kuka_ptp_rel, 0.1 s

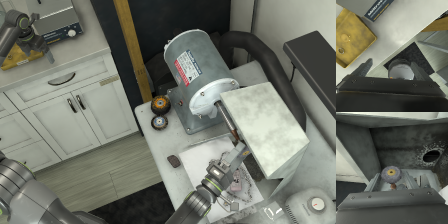R joints -16 55 79 -110 -31 75, 476 -672 1098, 93 -33 15, 12 -12 -99, 65. L joints 45 10 61 11 -105 6, 640 234 996, 0 0 -100, 0 -100 0, 110. Torso joints 874. Camera -10 -759 2151, 43 29 -85, 40 -91 -10

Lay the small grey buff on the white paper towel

R: PTP_REL {A1 -1.59, A2 2.42, A3 1.35, A4 4.82, A5 2.46, A6 -0.77}
L: PTP_REL {A1 -0.07, A2 0.00, A3 0.17, A4 -0.01, A5 -0.08, A6 0.02}
